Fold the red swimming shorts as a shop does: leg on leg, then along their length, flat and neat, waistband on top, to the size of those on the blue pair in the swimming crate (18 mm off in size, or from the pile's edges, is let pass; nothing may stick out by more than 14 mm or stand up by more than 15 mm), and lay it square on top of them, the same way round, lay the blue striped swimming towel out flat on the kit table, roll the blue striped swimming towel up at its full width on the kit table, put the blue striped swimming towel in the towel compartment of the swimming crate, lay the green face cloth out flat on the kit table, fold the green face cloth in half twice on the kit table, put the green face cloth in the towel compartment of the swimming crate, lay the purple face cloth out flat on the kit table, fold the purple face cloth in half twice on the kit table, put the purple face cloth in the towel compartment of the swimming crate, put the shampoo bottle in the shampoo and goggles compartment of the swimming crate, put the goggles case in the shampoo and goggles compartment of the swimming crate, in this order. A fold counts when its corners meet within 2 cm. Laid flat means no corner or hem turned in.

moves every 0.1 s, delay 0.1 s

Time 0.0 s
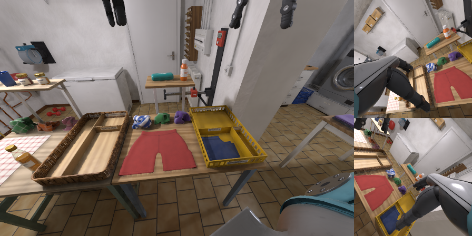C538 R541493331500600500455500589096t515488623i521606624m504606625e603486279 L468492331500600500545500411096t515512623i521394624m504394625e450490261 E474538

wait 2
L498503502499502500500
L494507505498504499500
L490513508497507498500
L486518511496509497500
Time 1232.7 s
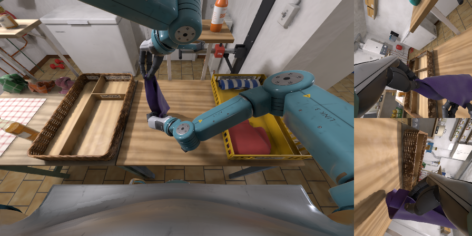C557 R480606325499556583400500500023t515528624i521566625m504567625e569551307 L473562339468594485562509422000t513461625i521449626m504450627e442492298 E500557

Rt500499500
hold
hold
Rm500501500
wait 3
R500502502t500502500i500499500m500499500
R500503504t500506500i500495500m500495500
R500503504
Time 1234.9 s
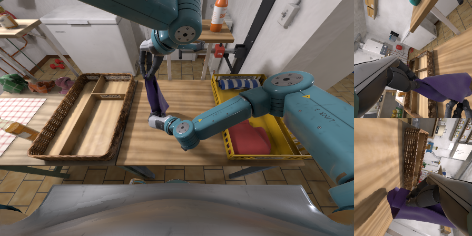C557 R480607327499556583400500500000t515538626i522552626m504552627e569552306 L473562339468594485562509422000t513461625i521449626m504450627e442492298 E500557

Rt501520493i498488495m501495496
Rm501494497
hold
hold
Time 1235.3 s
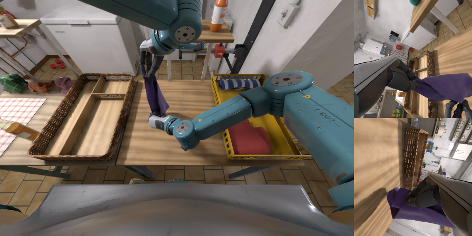C557 R480607327499556583400500500000t515540626i522550625m504552626e569552306 L473562339468594485562509422000t513461625i521449626m504450627e442492298 E500557

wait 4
R500500499 L500500500499506499500
R501500498 L500500500499512499500
R501500498 L500500500500515498500
R502500498499500500500 L501500501500515498500
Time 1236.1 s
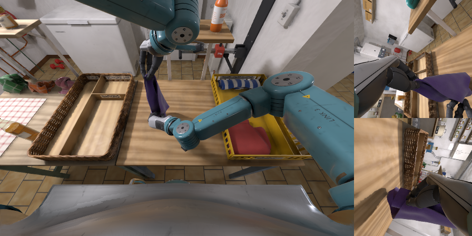C557 R480607326499556583400500499000t515541625i523550625m504552626e569552306 L473562339468594487555507417000t513461625i521449626m504450627e440491298 E500557

R502500498 L501499501500515498500
R502499498 L500499501500515499500
R501499498 L500500501500515498500
R501499498 L501500501499515498500e479507502
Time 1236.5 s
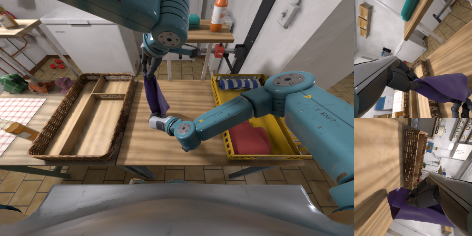C557 R481607326499557582400500499000t515541625i523550625m504552626e570552306 L473562340468594494536507407000t513461625i521449626m504450627e434490297 E500557

R502500498499500500500 L501500501499515498500
R502500498 L500500502500515499500
R502499498 L501500501500515498500
R501499498 L501500501500515498500
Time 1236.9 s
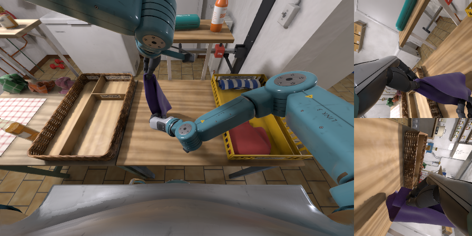C557 R481607325499558582400500499000t515541625i523550625m504552626e571552306 L474562341469595501514505401000t513461625i521449626m504450627e426492297 E500557

R501500498 L501500501500515498500
R501500498499500500500 L501500501499515499500
R502500498 L501500501499515499500
R502499498 L501500501500515498500
